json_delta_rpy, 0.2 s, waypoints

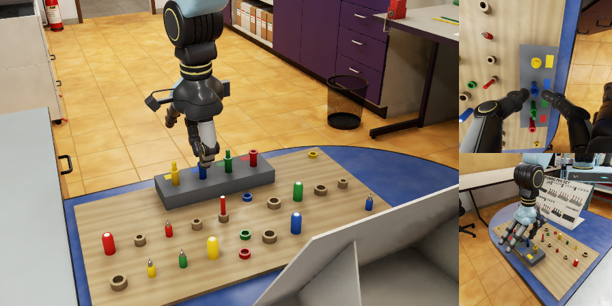R 721 -298 108, 6 -6 -100, 79 -61 8, 22, tips 0 -24 176, 30 124 157, 0 22 178, -30 124 157. Camera 254 378 566, 44 -75 -49, -87 -49 -3

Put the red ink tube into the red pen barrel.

{"arm": {"position": {"x": -8.7, "y": 7.7, "z": 24.5}, "rotation": {"roll": 0.1, "pitch": 0.0, "yaw": -0.1}, "thumb": {"thumb_x": 0.0, "thumb_y": -0.7, "thumb_z": 0.1}, "index": {"index_x": 0.0, "index_y": 0.2, "index_z": -0.1}, "middle": {"middle_x": 0.0, "middle_y": 0.5, "middle_z": 0.0}, "ring": {"ring_x": 0.0, "ring_y": 0.4, "ring_z": 0.2}}}
